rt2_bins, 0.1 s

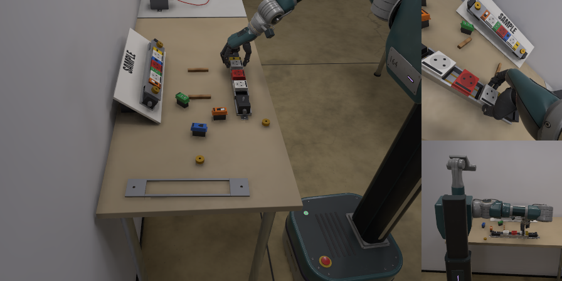R 405 -453 44, 2 -2 -100, 100 -8 2, 47, tips 15 16 124, 24 77 125, 6 78 125, -11 43 56, -22 41 51. Base. Camera 670 647 744, -11 -70 -70, -99 14 2

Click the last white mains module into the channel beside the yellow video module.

0 131 131 135 129 128 124 86 128 127 128 128 128 128 128 128 128 128 127 130 128 127 129 128 128 128
